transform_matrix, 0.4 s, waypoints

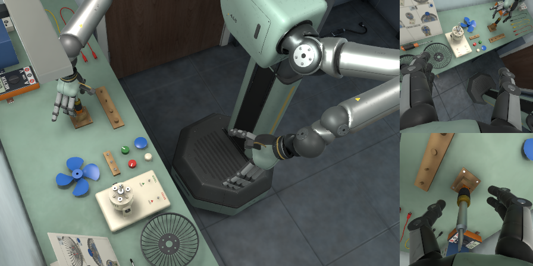R 665 -207 917, -1 0 -100, 81 58 -1, 82, tips 0 -51 145, 23 49 146, 0 48 146, -23 101 131. L 431 359 1200, 47 -49 -73, -57 -80 18, 126, tips 0 76 145, 23 -74 147, 0 -74 147, -23 -74 147. Base. Camera 908 705 2250, -36 -37 -86, -83 55 11
right matrix: -0.582 0.813 -0.010 0.665 0.813 0.582 0.003 -0.207 0.008 -0.006 -1.000 0.917; gripper: 0.082; thumb: 0.000 -0.051 0.145; index: 0.023 0.049 0.146; middle: 0.000 0.048 0.146; ring: -0.023 0.101 0.131
left matrix: 0.675 -0.569 0.470 0.431 -0.333 -0.803 -0.495 0.359 0.659 0.178 -0.731 1.200; gripper: 0.126; thumb: 0.000 0.076 0.145; index: 0.023 -0.074 0.147; middle: 0.000 -0.074 0.147; ring: -0.023 -0.074 0.147
base: 0.000 0.000 0.000

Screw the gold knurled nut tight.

right matrix: -0.858 0.513 -0.008 0.667 0.513 0.858 0.005 -0.207 0.009 0.000 -1.000 0.917; gripper: 0.056; thumb: 0.000 -0.040 0.145; index: 0.023 0.032 0.146; middle: 0.000 0.032 0.146; ring: -0.023 0.102 0.128
left matrix: 0.674 -0.569 0.470 0.431 -0.333 -0.803 -0.494 0.359 0.659 0.176 -0.731 1.201
